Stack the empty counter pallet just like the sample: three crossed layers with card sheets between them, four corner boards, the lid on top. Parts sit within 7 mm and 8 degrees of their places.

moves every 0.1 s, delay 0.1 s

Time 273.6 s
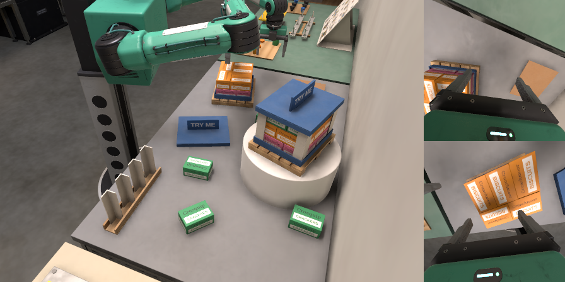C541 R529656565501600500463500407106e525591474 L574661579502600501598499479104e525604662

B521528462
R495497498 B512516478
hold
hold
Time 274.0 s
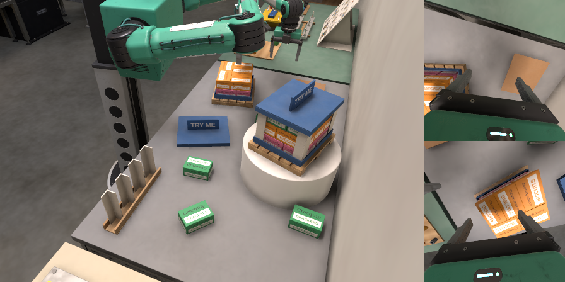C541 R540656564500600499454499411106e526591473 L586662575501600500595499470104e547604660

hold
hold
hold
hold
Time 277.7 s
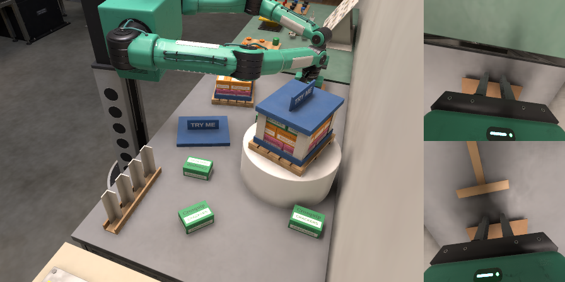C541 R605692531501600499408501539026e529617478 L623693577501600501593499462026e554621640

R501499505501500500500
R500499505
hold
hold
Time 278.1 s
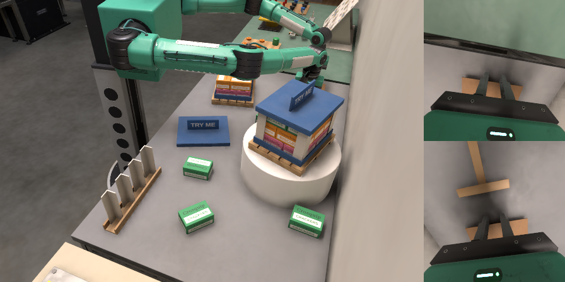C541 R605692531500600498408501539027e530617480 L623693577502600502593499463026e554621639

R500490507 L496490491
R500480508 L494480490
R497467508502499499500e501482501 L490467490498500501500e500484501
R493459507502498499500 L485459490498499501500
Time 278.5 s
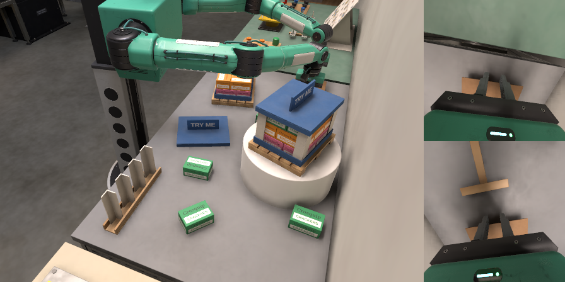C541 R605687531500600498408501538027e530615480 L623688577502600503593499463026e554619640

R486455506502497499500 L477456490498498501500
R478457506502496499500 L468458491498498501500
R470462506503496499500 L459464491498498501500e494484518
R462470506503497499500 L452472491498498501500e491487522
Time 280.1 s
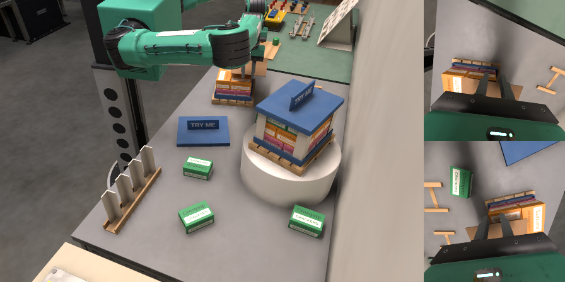C541 R539660530501600497402502520026e514588444 L548661577502600503598499482026e541604669

R471499505503497500500 L465499494498498501500
R478500504 L474500493
R487501505 L484501493
R495501505 L492502494
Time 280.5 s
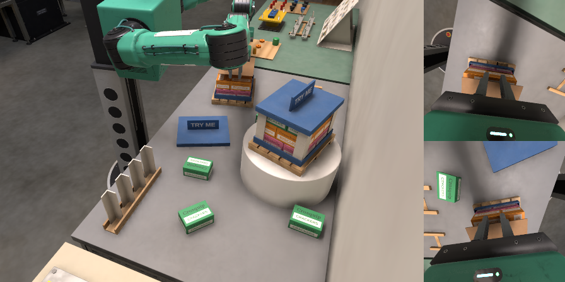C541 R528661530501600498401501517026e513587442 L535661577501600503599499484026e541603669

hold
R499500506
L497499494
hold
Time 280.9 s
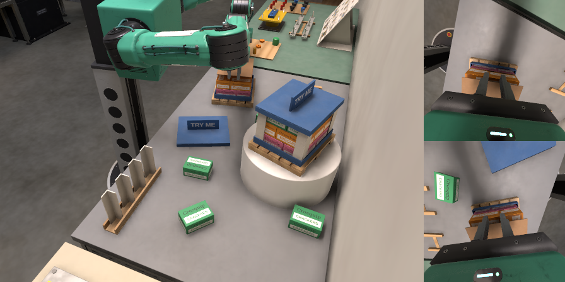C541 R527661530501600498401501517026e513588442 L534662578501600503599500484026e542603668

R500498505
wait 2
R500502506 L498501493
R500505506502499499500 L498503492
R500507506 L498505492497500500500
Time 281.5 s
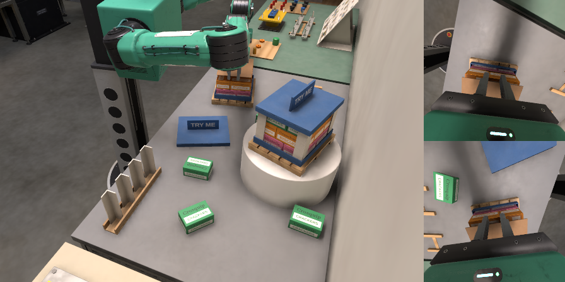C541 R527662530500600497401501517026e513588442 L534663577501600503599500484026e542604668

R500506506 L498506492
R500505507 L498505492
R500504507e502502502 L498504492
hold
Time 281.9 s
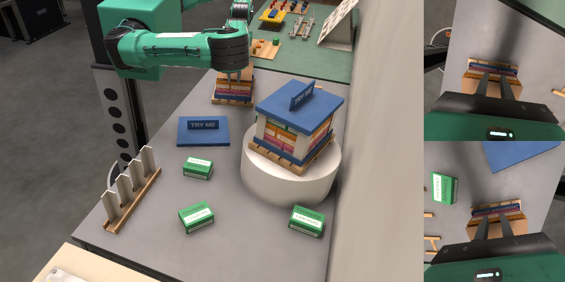C541 R527666530501600497401501516026e514590442 L534666577501600503599500484026e542605668

hold
hold
R499499502 L498499498
R498498497 L499498503
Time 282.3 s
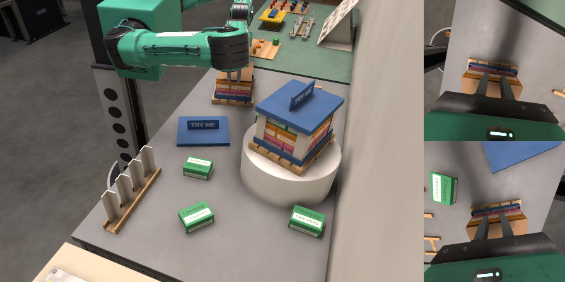C541 R528666530501600497401501516026e514589442 L534666577501600503599499484026e542605668

R497497494 L499496506
R498493494 L499493505
R499485496 L499485502
R499479498 L499479501
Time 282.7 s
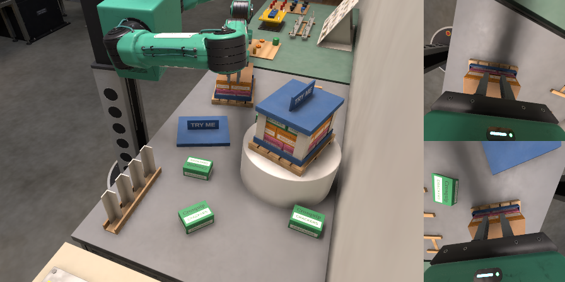C541 R527664528501600499401501516026e512589439 L534664579501600501599499484026e540605671

R499485499 L499485500
R499494500 L499494500
hold
hold
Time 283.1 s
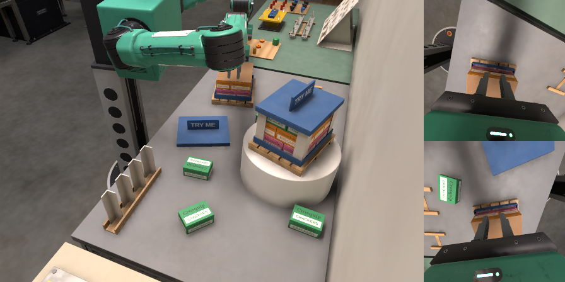C541 R527659528501600500401501516026e510586438 L534659579501600501599499484026e539603672

hold
hold
R498487495500500500540 L509496493e504495493
R497476488500500500540 L520492486
R493477470500501500540 L529490479
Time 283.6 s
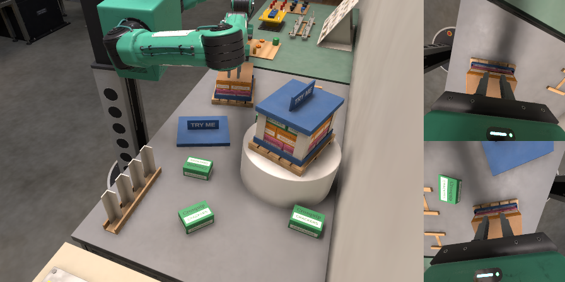C541 R527657527501600499401501516030e509585437 L536659578501600501599499484026e540602671

R489484454500502500540e464496459 L536491475500499500500
R486488444500503500537e454499453 L541491471
R485490442500503500500 L543491471500500500500
R485492442499502500500 L543491472
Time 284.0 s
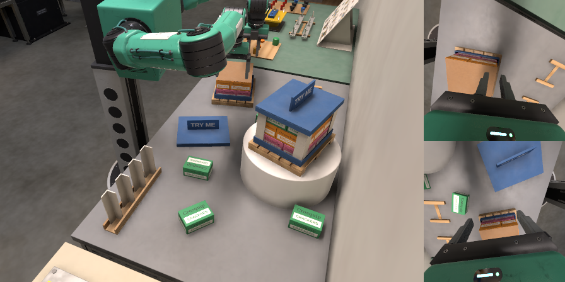C541 R523649509501600500402501519107e494583422 L552655568500600501599500485026e546600661

R485492443499502500500 L541492473
R485493443499503500500e441514465 L536493476e511496471
R484494442499503500500e439515470 L532493479e508495474
R484494442499503500500e439519475 L527493483499500499500
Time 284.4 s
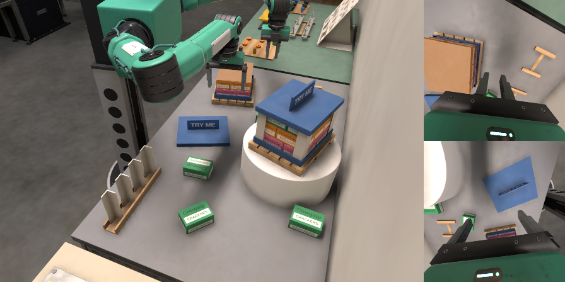C541 R516646484502600500403502522107e469589404 L570652556499600501599501485026e551599647

R485494443e442522481 L521495487
R486494443499502500500e444523486 L512498494
R488494442499503501500e449521491 L503499499
R493494442499503501500e457517495
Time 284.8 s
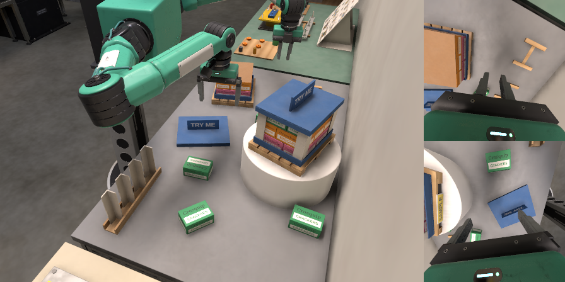C541 R509644458502600500403502526107e441598395 L579650550500600501599500485026e553598640

R499495441499503500500
R506496441499503500500
R512496442499502500500
R520497444499502500500
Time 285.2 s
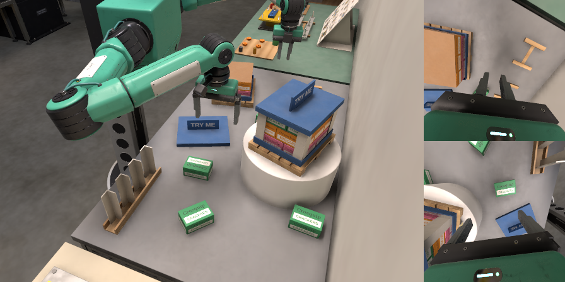C541 R508642432501600500405501530107e425605394 L579650550500600500599500485026e553598640

R526498446499503500500
R533498450499503500500
R538498453499503500500
R542500457e535486502
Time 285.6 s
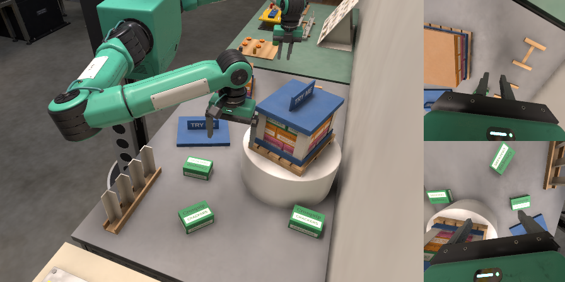C541 R518641408501600501406500534107e428605394 L579650550500600500599500485026e553598640

R545501460498502499500e541485504
R547502462498503499500e546485507
R548505464499503500500e550488510
R549509466499503499500
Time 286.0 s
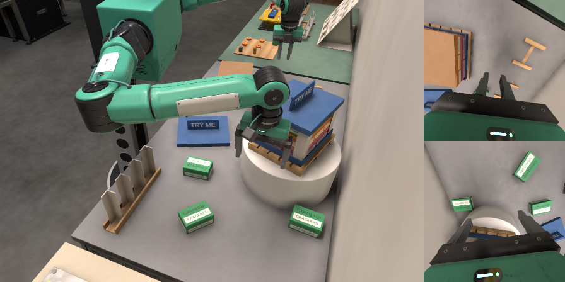C541 R537642389500600501407500537107e444599395 L579650550500600500599500485026e553598640

R549515469499503499500
R547526476
R544535486498502499500
R533541498498503499500
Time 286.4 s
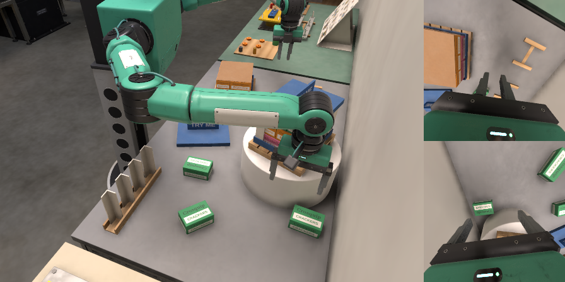C541 R557650375500600501409500541107e467599401 L579650550500600500599500485026e553598640

R523543508
R516540511499502499500
R512534510
R508526508
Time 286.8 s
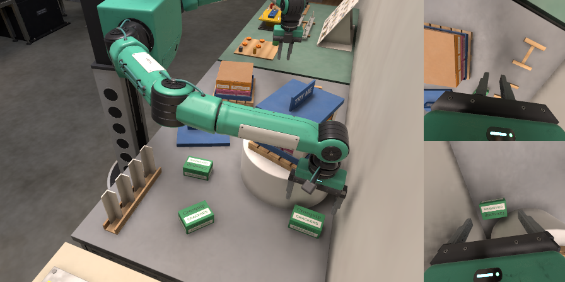C541 R568668376501600500410501544107e479606406 L579650550500600500599500485026e553598640

R505520506500500500500
R502512503
R500505501
R499501501
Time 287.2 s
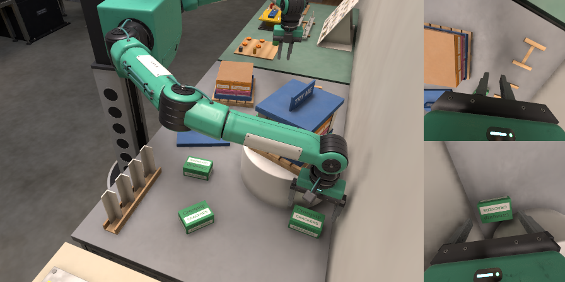C541 R571678377501600500410501544107e483611408 L579650550500600500599500485026e553598640

hold
hold
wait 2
R499498503 L500500502
R499497504 L500500503
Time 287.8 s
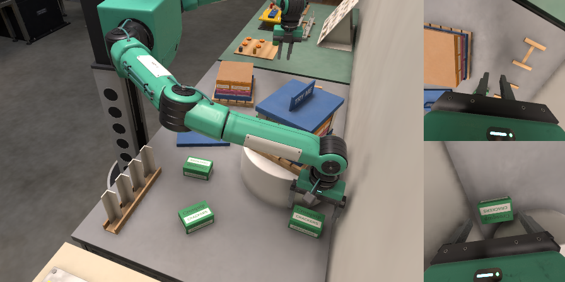C541 R571678377501600500410501544107e483611408 L579650550500600500599500485026e553598640

hold
hold
hold
R496505500500500500495
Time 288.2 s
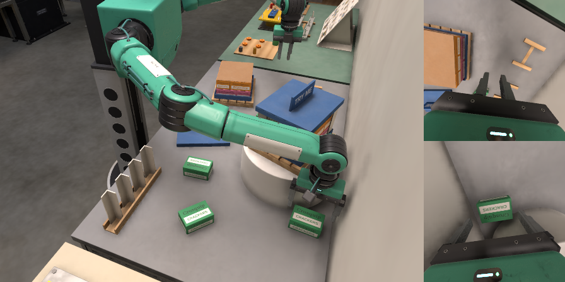C541 R571678378501600500410501544107e483611408 L579650550500600500599500485026e553598641

R495511499
R495514499
R497514501
R499512502
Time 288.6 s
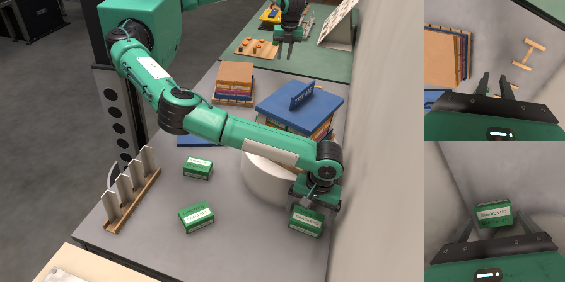C541 R570683377501600500410501544102e482613408 L579650550500600500599500485026e553598641

R499509502
R499504501
hold
hold
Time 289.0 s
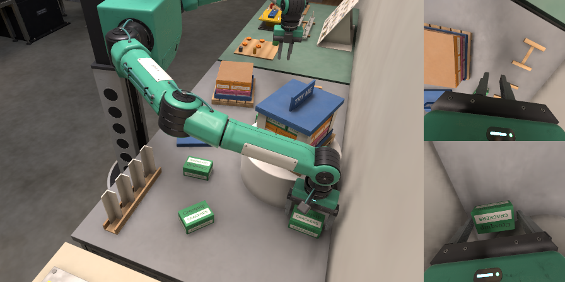C541 R570687377501600500410501544102e482615408 L579650550500600500599500485026e553598641

R499498502499500500477
hold
hold
hold
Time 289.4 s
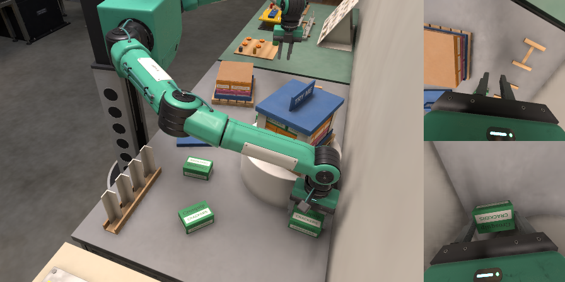C541 R570687378501600499410501544085e482615408 L579650550500600500599500485026e553598641

R499496501
R499483501500500500492
R497468499
R485460489500499500500e488482494
R472460479500498500500e478482489
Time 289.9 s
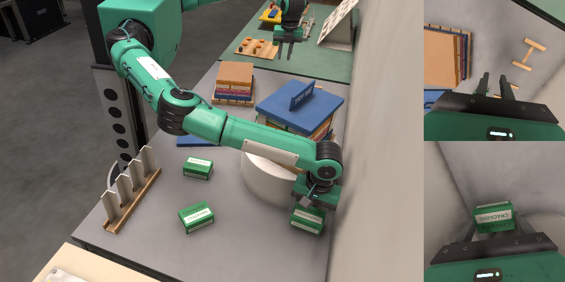C541 R570681377501600499410501544085e481612407 L579650550500600500599500485026e553598641

R462464472500498500500e471486486
R456467473500498500500e464489485
R453467490500498500500
R451469510500498500500
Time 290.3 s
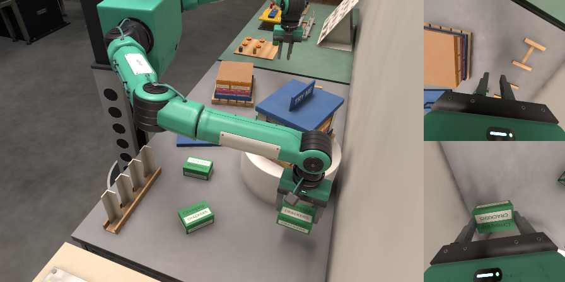C541 R555665366501600499409502542085e466604400 L579650550500600500599500485026e553598641

R455471529500498500500
R459476541500498501500
R464479549500498501500
R467482552501498501500
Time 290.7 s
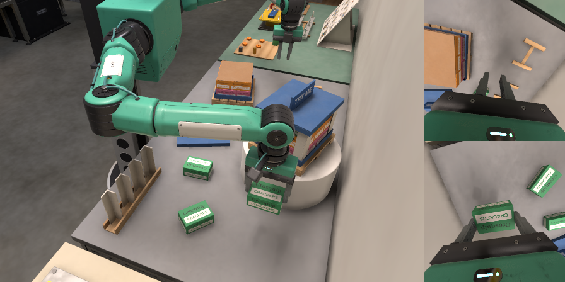C541 R535654376502600498408502539085e442603395 L579650550500600500599500485026e553598641

R469483554501497501500
R470484555
R473486557501498500500
R475487558501498500500
